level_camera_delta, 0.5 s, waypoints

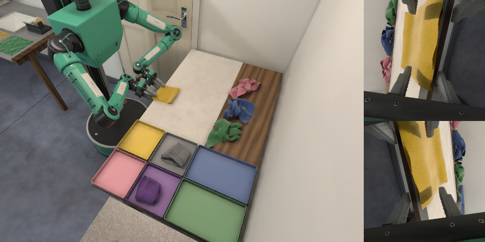R -182 1009 988, 87 40 -28, 36 -92 -17, 53. L -136 1013 1084, 77 40 -49, -37 91 17, 48. Base. Camera 1013, 0 79 61, 100 0 0

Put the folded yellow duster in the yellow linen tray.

R504490499500500500485 L501489500500500500484 B500500500
